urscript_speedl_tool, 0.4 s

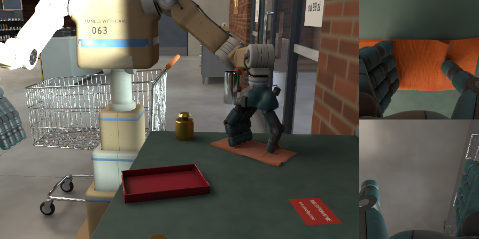R -578 324 962, 0 100 0, 100 0 -9, 156, tips 0 -96 181, 43 93 184, 14 93 184, -14 93 184, -43 93 184. L 237 373 1041, 0 100 0, 68 0 -73, 88, tips 0 58 180, 43 -56 184, 14 -56 184, -14 -56 184, -43 -56 184. Camera 401, 0 28 96, 100 1 0

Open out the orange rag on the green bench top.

speedl(in_tool([0.000, 0.000, 0.000, 0.00, 0.00, 0.00]), a=5) # right
rq_move(0) # right
set_thumb([0.000, 0.000, 0.000]) # right
set_index([0.000, 0.000, 0.000]) # right
set_middle([0.000, 0.000, 0.000]) # right
set_ring([0.000, 0.000, 0.000]) # right
set_little([0.000, 0.000, 0.000]) # right
speedl(in_tool([0.000, -0.002, 0.000, 0.00, 0.01, 1.28]), a=5) # left
rq_move(114) # left
set_thumb([0.000, 0.000, 0.000]) # left
set_index([0.000, 0.004, 0.000]) # left
set_middle([0.000, 0.004, 0.000]) # left
set_ring([0.000, 0.004, 0.000]) # left
set_little([0.000, 0.004, 0.000]) # left
